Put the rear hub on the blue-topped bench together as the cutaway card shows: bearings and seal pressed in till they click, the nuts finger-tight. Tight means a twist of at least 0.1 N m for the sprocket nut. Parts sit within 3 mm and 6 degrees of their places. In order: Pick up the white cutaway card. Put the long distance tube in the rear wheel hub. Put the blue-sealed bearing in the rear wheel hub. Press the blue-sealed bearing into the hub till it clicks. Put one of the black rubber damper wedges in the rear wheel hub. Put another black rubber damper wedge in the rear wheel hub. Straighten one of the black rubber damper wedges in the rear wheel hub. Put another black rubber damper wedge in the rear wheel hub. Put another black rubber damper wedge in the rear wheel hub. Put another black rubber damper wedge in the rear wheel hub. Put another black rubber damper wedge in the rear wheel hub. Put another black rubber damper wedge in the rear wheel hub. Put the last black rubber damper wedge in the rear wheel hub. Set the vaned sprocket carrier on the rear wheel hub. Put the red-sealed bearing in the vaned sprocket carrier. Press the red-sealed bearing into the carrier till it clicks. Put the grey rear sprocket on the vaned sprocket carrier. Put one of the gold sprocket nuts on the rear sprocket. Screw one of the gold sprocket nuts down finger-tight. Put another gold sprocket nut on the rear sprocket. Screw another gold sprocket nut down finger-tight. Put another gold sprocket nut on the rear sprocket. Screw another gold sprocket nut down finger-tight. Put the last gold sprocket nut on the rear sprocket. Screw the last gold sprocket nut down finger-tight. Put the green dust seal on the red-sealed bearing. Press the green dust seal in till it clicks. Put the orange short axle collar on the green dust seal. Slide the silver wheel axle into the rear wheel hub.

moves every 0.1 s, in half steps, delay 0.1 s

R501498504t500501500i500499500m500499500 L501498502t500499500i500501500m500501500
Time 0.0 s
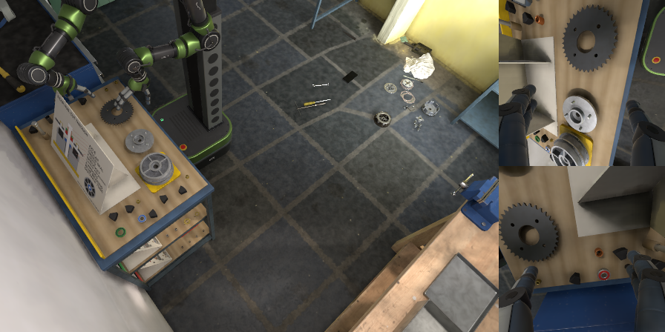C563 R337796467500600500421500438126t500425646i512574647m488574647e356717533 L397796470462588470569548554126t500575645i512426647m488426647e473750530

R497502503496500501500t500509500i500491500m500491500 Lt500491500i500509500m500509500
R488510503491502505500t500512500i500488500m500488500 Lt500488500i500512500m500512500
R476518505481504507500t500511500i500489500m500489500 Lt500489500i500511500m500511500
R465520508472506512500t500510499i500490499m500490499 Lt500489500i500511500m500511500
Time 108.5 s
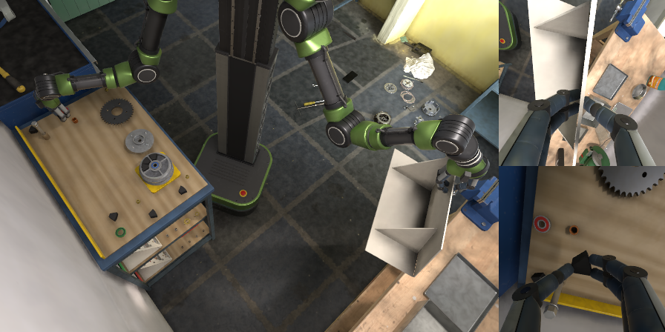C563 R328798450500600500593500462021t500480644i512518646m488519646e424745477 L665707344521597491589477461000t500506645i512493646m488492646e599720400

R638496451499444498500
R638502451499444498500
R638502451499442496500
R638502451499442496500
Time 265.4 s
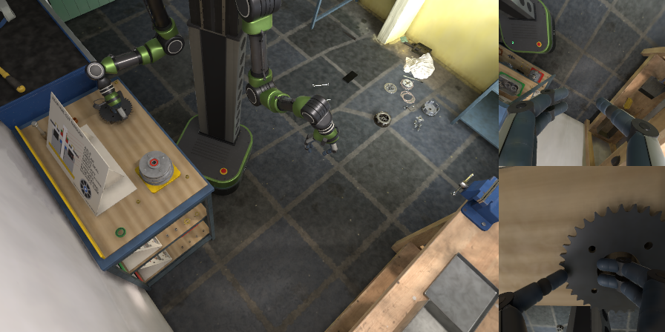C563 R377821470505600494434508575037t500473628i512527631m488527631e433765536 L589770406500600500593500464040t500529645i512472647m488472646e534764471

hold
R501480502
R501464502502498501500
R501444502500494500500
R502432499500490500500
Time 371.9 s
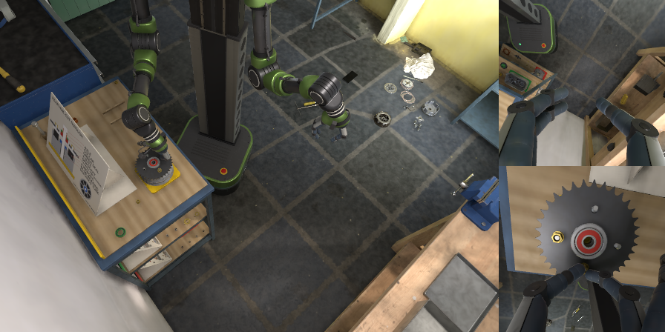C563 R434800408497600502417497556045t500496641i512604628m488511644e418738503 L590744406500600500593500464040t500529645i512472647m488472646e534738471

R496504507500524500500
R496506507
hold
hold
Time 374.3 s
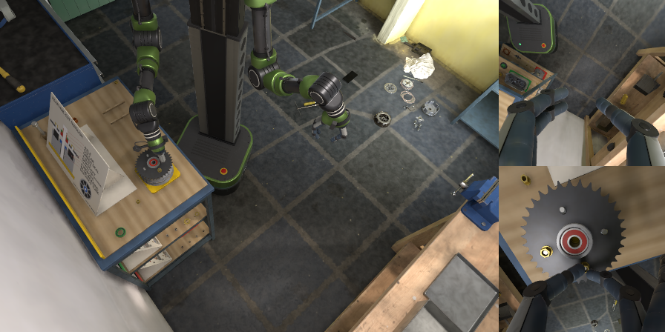C563 R434800408499600503453497588045t500496641i512604628m488513644e418739508 L590744406500600500593500464040t500529645i512472647m488472646e534738471

Rt500479505m500508498
Rt500478505m500508498
Rt500481501m500506501
R501500502t500482500m500502503
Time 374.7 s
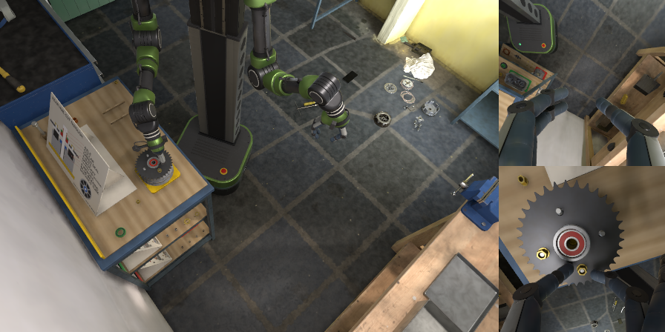C563 R433801409499600503454496588069t500475646i512604628m488520642e418740509 L589744406500600500593500464040t500529645i512472647m488472646e534738471

Rt500489499m500500503
Rt500499500m500499502
Rt500508500
Rt500513500m500499501
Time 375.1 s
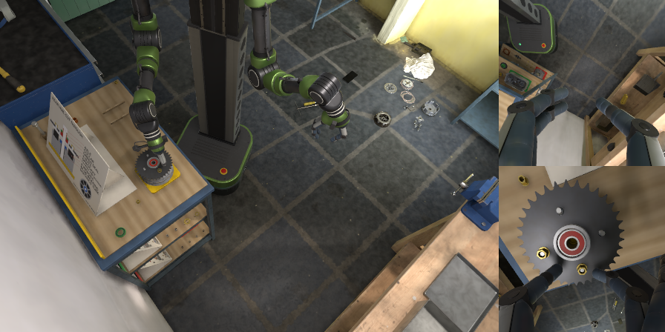C563 R433801409499600503454496588083t500463645i512604628m488522645e418740509 L589744406500600500593500464040t500529645i512472647m488472646e534738471

Rt500512500
Rt500509500
Rt500504500
Rt500499500
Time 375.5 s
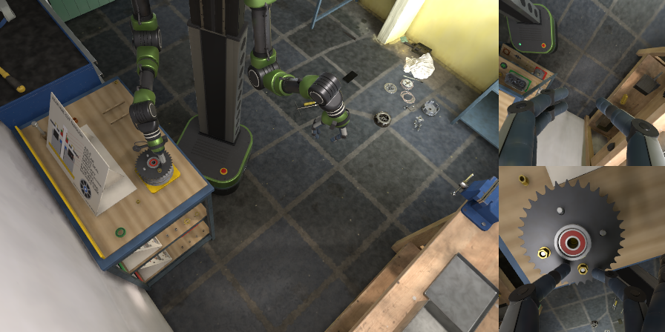C563 R433801409499600503453497588069t500476645i512604628m488521646e418740509 L589744406500600500593500464040t500529645i512472647m488472646e534738471

Rt500497500
R499494504t500496500
R497486505
R497478505
R497472505t500501500
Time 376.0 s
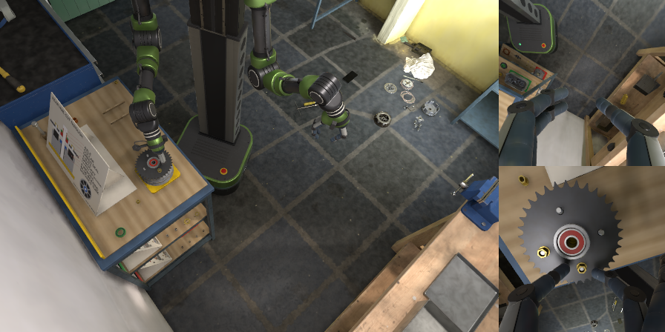C563 R433799409499600503453496588072t500473645i512604628m488521646e418740509 L589744406500600500593500464040t500529645i512472647m488472646e534738471

R499478502t500501500
hold
hold
hold
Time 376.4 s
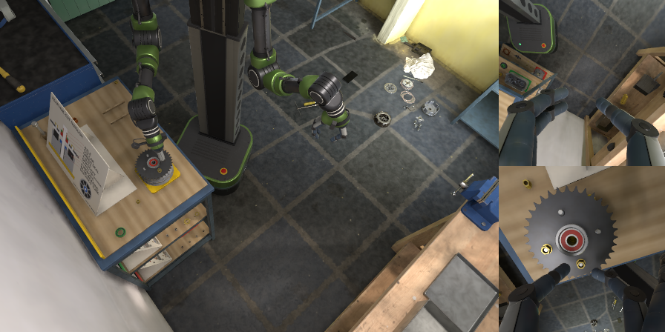C563 R433796409499600503453496588071t500474645i512604628m488521646e418740509 L589744406500600500593500464040t500529645i512472647m488472646e534738471

R499486502t500490500i500485510m500512501
R499472502t500477500i500445519m500526500
R499454502t500470500i500455516m500533500
R499444504t500469500i500478508m500532500
R499446504t500478500i500503501m500523500
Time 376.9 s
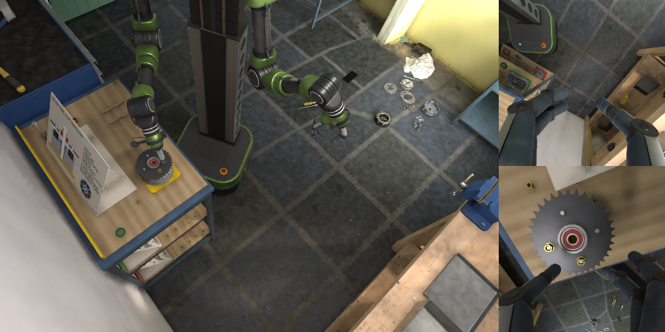C563 R433792409499600503454496588081t500455646i512564646m488542647e418740509 L589744406500600500593500464040t500529645i512472647m488472646e534738471

R499458502t500487499m500515499
R499476502501502502500m500507499
hold
R499496502t500499500
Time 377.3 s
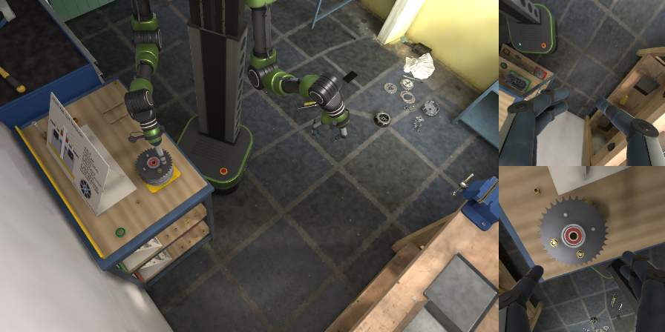C563 R433785409498600503454496589116t500433645i512566647m488565647e418740509 L589744406500600500593500464040t500529645i512472647m488472646e534738471

hold
hold
hold
B500501501
B501507509
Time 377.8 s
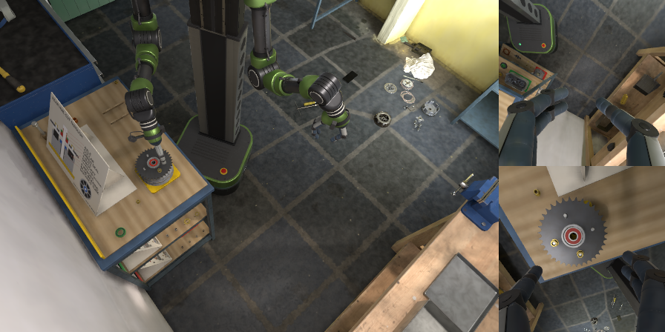C563 R433784409498600504454496589117t500432645i512567647m488566647e418739508 L589744406500600500593500464040t500529645i512472647m488472646e534738471

B503518524
B505532542
B506542555
B506549564
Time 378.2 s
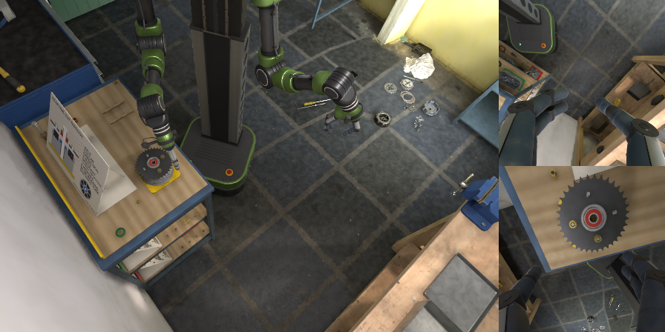C563 R455784400498600503445496583117t500432645i512567647m488566647e432739497 L611743415501600500597499475040t500529645i512472647m488472646e551738472

B506552567
B506550565
B505543557
B504533545
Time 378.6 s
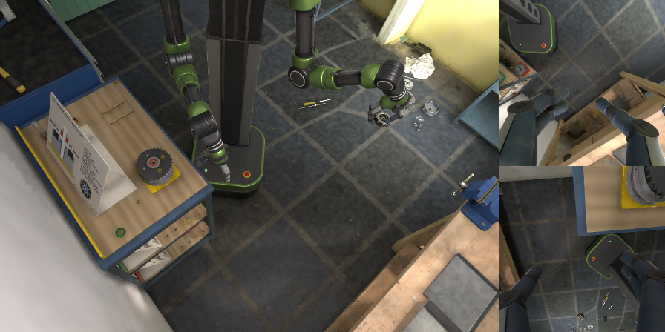C563 R502784390496600503430495571117t500432645i512567647m488566647e457740481 L652745433499600500600501493040t500529645i512472647m488472646e578738479

B502521529
B501509512
hold
hold
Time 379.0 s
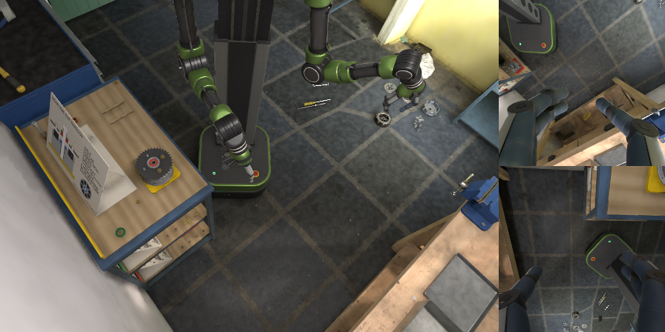C563 R512784390496600503427496568117t500432645i512567647m488566647e464740478 L660744441500600500600500499040t500529645i512472647m488472646e585738482

hold
hold
hold
hold
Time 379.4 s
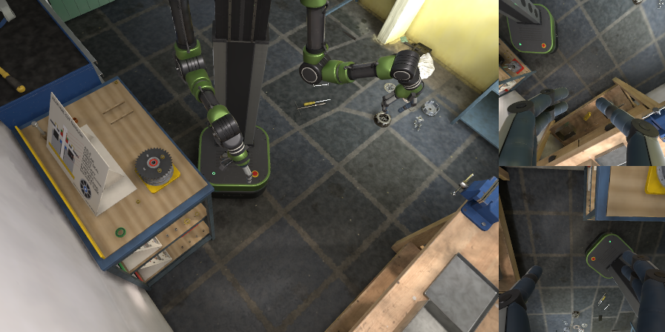C563 R512784389497600503427496568117t500432645i512567647m488566647e464739478 L659744440500600500600500498040t500529645i512472647m488472646e586738482

hold
hold
hold
hold
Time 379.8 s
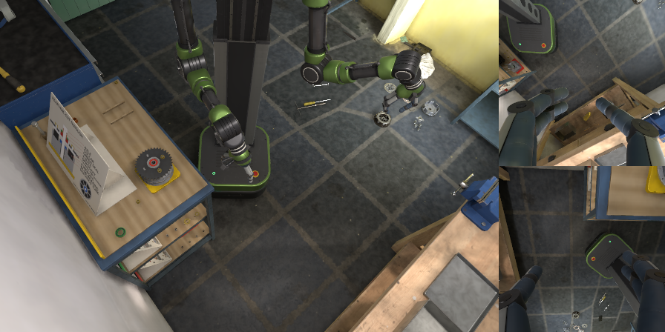C563 R512784390497600503427496568117t500432645i512567647m488566647e464739478 L660744440500600500600500498040t500529645i512472647m488472646e586738482

hold
R485488500500496500500
R463480496500492500500
R430482488500486500500
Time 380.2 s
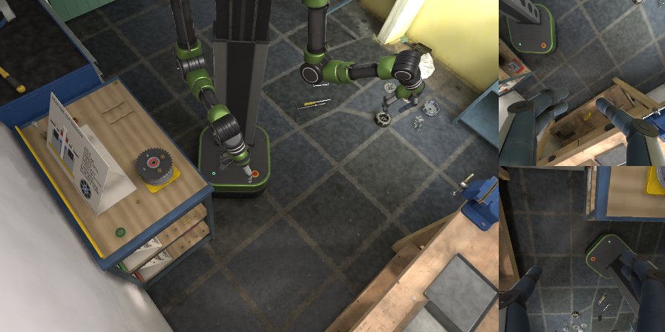C563 R511783389497600503426496567117t500432645i512567647m488566647e464739478 L660744440500600500600500498040t500529645i512472647m488472646e586738482

R399490481500482500500
R371498476500478500500
R356498474499476498500
R350498478500472500500
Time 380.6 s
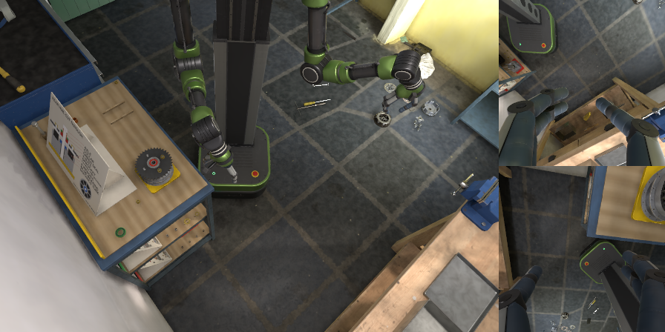C563 R493782386497600502419496558117t500432645i512567647m488566647e461740478 L660744440500600500600500498040t500529645i512472647m488472646e586738482

R348498483500472500500
R348500493500470500500
R347500504500470500500
R347498516498470501500
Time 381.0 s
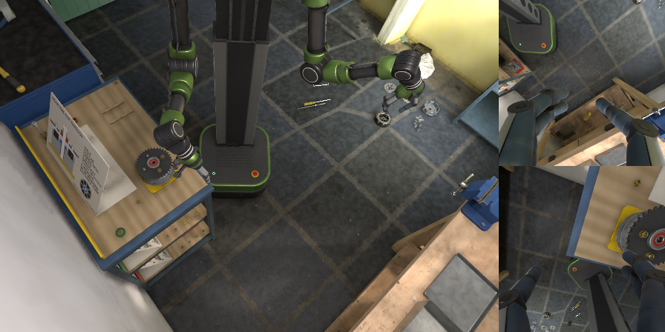C563 R466782383497600501410497543117t500432645i512567647m488566647e457739475 L660744440500600500600500498040t500529645i512472647m488472646e586738482

R348498528498468501500
R351500540501468502500
R353500548501470502500
R355498553493476506500
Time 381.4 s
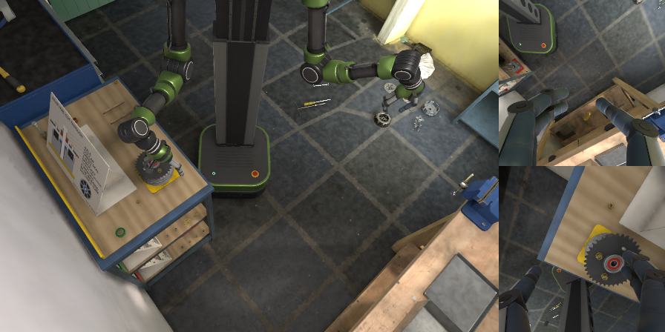C563 R439782388498600500403498524117t500432645i512567647m488566647e452739473 L660744440500600500600500498040t500529645i512472647m488472646e586738482

R357500559482482509500
R361500566476488517500
R364500571473492522500
R368500579475490530500
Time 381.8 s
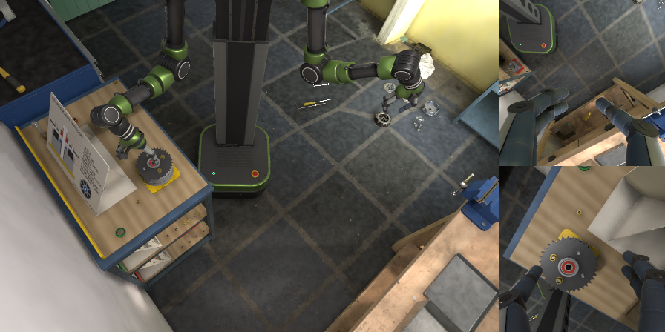C563 R411782399491599486401493514117t500432645i512567647m488566646e448739479 L660744440500600500600500498040t500529645i512472647m488472646e586738482

R372500586477486538500
R381500596485480544500
R390500604493476548500
R399500614501470549500
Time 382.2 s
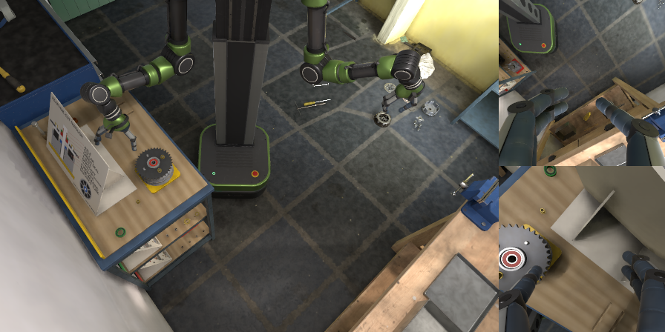C563 R391782412474593473403475507117t500432645i512567647m488566646e450740485 L660744440500600500600500498040t500529645i512472647m488472646e586738482

R407502622510464551500
R418502629520456548500
R425500633531452545500
R432500634540448539500
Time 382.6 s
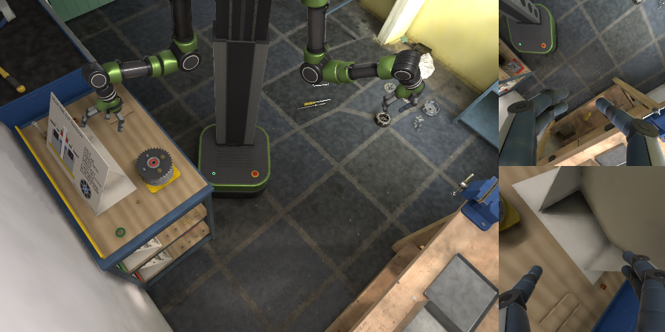C563 R375782434455584469416449483117t500432645i512567647m488566646e457741492 L660744440500600500600500498040t500529645i512472647m488472646e586738482

R434500633548446530500
R437498636553448518500
R440498640556450507500
R447498644555456497500
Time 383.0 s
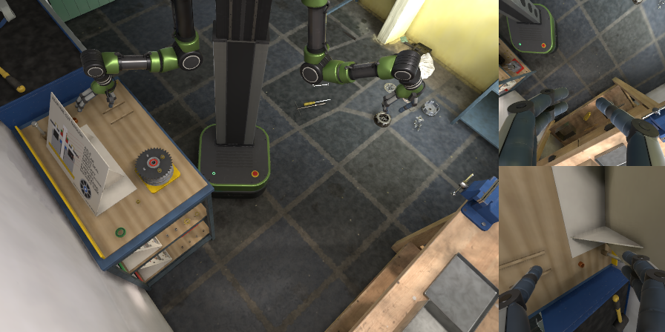C563 R363782460452585478439449439117t500432645i512567647m488566646e458741492 L660744440500600500600500498040t500529645i512472647m488472646e586738482

R456498647551460488500
R468496650546468479500
R479496653540474472500
R491498654530482467500
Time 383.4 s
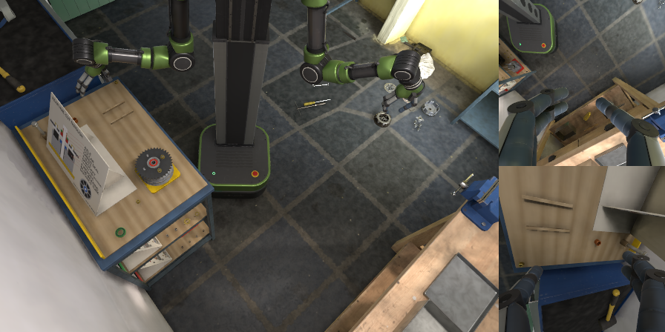C563 R357782483463592491450472418117t500432645i512567647m488566646e453741491 L660744440500600500600500498040t500529645i512472647m488472646e586738482

R502506653523488462500
R508526647513496457500
R509552637506502455500
R509588612502498464500
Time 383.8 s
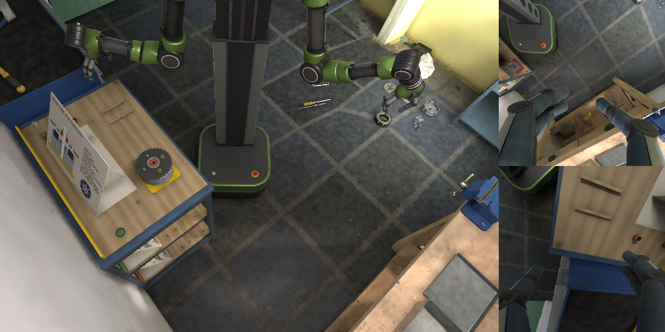C563 R359786513491600499452495413117t500432645i512567647m488566646e440739493 L660744440500600500600500498040t500529645i512472647m488472646e586738482

R504614582500490479500
R503626549502482491500
R503620526502480499500
R503598510502484501500
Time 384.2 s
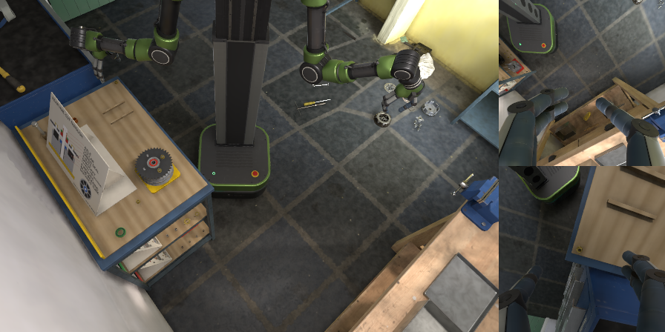C563 R360804523501600498457499410117t500432645i512567647m488566646e436738495 L660743441500600500600500498040t500529645i512472647m488472646e586738482

R501570502503488503500
R498540501
hold
hold
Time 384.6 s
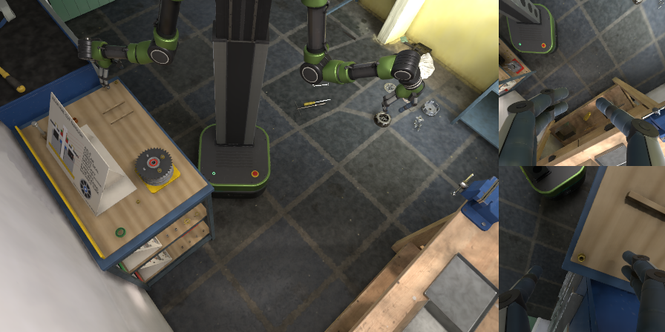C563 R360816524501600499463500407117t500432645i512567647m488566646e435738496 L660744440500600500600500498040t500529645i512472647m488472646e586738482

hold
hold
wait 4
R499510504500502500500t500509500i500492500m500491500
R500522506500504500500t500512500i500488500m500488500
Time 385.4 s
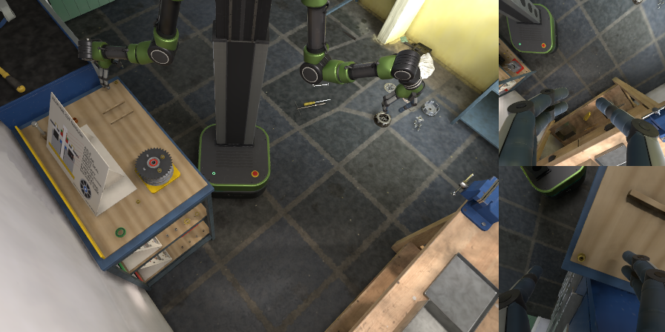C563 R360816524500600500463500407117t500432645i512567647m488566646e435738496 L660744440500600500600500498040t500529645i512472647m488472646e586738482

R500532506t500512500i500489500m500488500
R499534504500504500500t500511500i500489500m500488500
R501532502t500512500i500488500m500488500
R501528502t500512500i500488500m500488500
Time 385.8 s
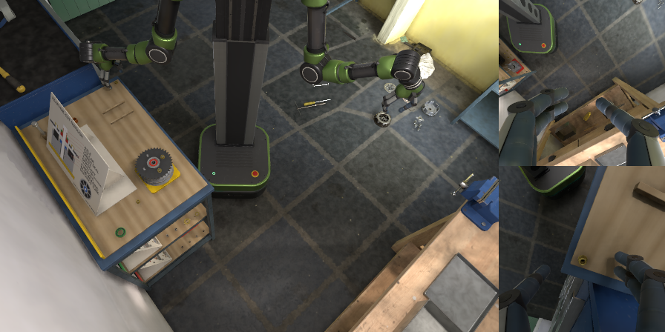C563 R359822525500600500461500408087t500447646i512552647m488551647e433737496 L660744440500600500600500498040t500529645i512472647m488472646e586738482

R501518502t500512500i500488500m500488500
Rt500512500i500488500m500488500
Rt500512500i500488500m500488500
Rt500512500i500488500m500488500
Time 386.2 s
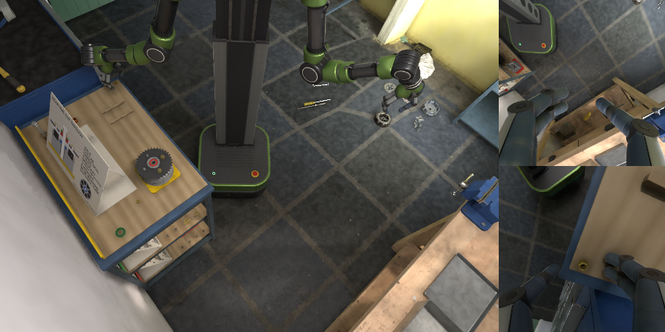C563 R359825525500600500461500408059t500462646i512539647m488537647e432737496 L660744440500600500600500498040t500529645i512472647m488472646e586738482

Rt500512500i500488500m500488500
Rt500512500i500488500m500488500
Rt500511500i500487500m500488500
Rt500506500i500488500m500495500
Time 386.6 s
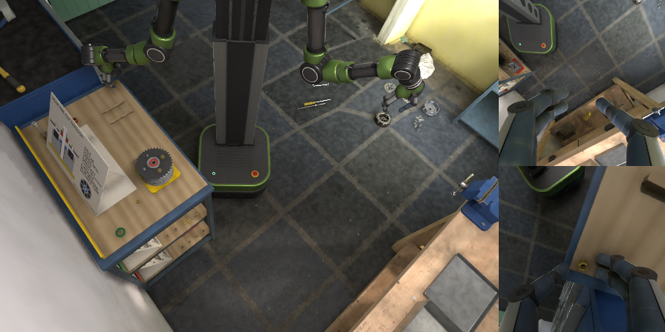C563 R360824525500600500461500408031t500476646i512527647m488523647e432737496 L660744440500600500600500498040t500529645i512472647m488472646e586738482

Rt500506500i500494500m500495500
Rt500506500i500494500m500495500
Ri500493500
Rt500506500m500495500
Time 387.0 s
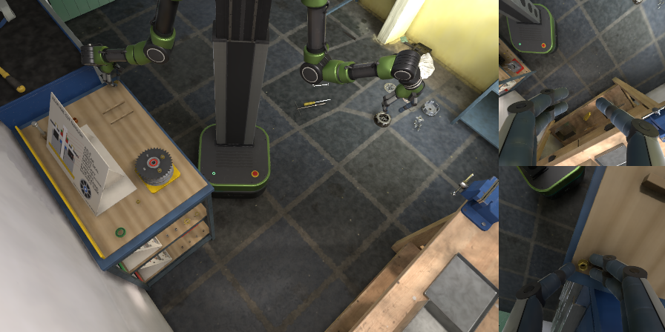C563 R360824525500600500461500408018t500483646i512519647m488517647e432737496 L660744440500600500600500498040t500529645i512472647m488472646e586738482

Rt500506500i500493499m500495500
Rt500506500i500492499m500495500
Rt500506500i500493499m500495500
Rt500501500i500497500m500494500
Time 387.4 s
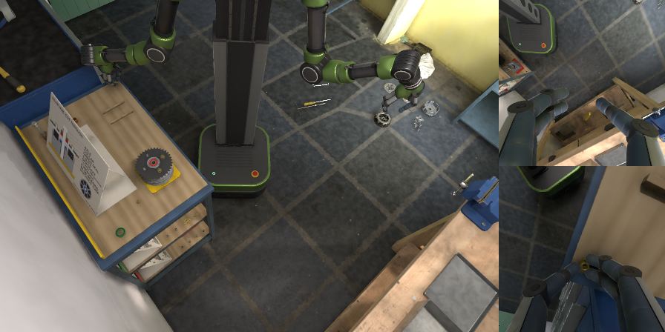C563 R360824525500600500461500408006t500490646i512513647m488512647e432737496 L660744440500600500600500498040t500529645i512472647m488472646e586738482

Ri500500499m500494499
Rt500504499i500497499m500498499
Rt500508497i500494498m500496498
Rt500511495i500492497m500494497
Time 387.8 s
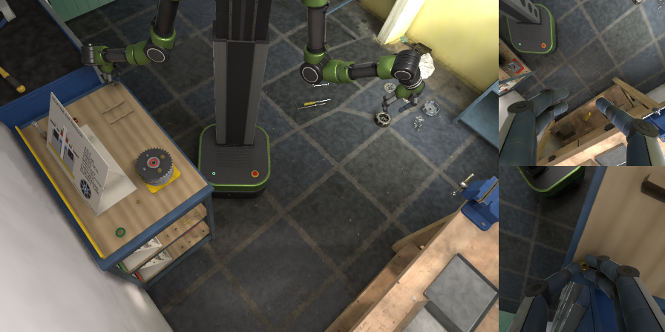C563 R360824525500600500461500408003t500490646i512511647m488509648e432737496 L660744440500600500600500498040t500529645i512472647m488472646e586738482

Rt500511495i500492497m500493497
hold
Rm500492497
hold
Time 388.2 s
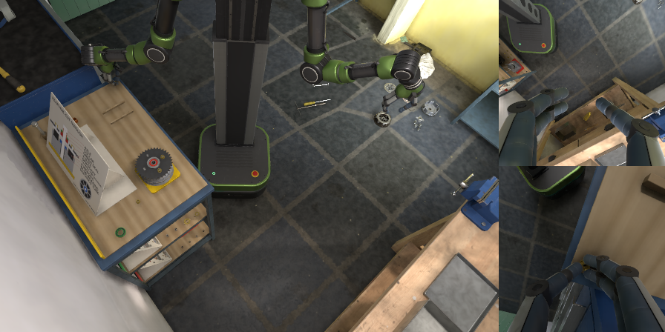C563 R360824525500600500461500408001t500492645i512511647m488510647e432737496 L660744440500600500600500498040t500529645i512472647m488472646e586738482

R500498500
R500482500500498500500
R506464490500494500500
R520456461500484500500
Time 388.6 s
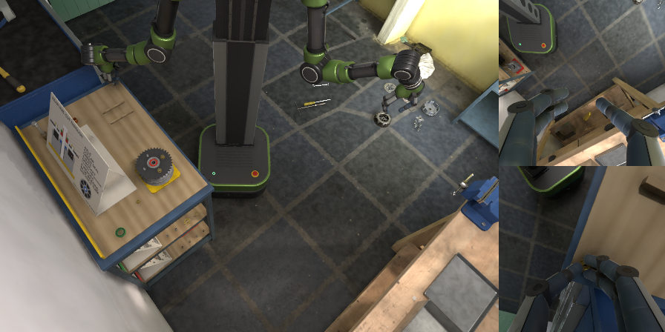C563 R360822525500600500462500408000t500493645i512511647m488509647e434738496 L660744440500600500600500498040t500529645i512472647m488472646e586738482

R540460427498474501500
R556466397498462501500
R564468380496456501500
R568470373496452499500
